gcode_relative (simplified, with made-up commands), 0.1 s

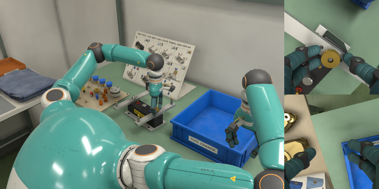R 368 -380 183, 0 0 -100, 15 99 0, 51, tips 0 -34 145, 12 34 147, -12 34 147. L 452 60 89, 2 2 -100, -88 -47 -2, 34, tips 0 26 145, 12 -26 147, -12 -25 146. Camera -286 -602 774, 60 61 -52, 69 -72 -4

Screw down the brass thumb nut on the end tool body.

T2 G91 G1 X0.3 Y0.2 Z-0.2 A0.0 B0.0 C11.3 S34.3
